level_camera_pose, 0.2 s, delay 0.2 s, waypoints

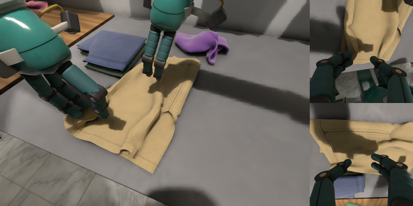R 10 178 253, -15 99 6, -34 0 -94, 46, tips 0 -32 146, 12 31 147, -12 31 147. L -117 188 133, 24 97 -9, 91 -26 -34, 40, tips 0 29 146, 12 -28 146, -12 -27 146. Base. Head 20 52. Camera 1027, 0 79 62, 100 0 0
R502544313485599506466500406046t500500500i500500500m500500500 L471547283524597491591474466040t500500500i500500500m500500500 B500500500 E500500

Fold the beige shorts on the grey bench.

R502545314483598506466500406046t500500499 L471547283525596491591473467041 E499500
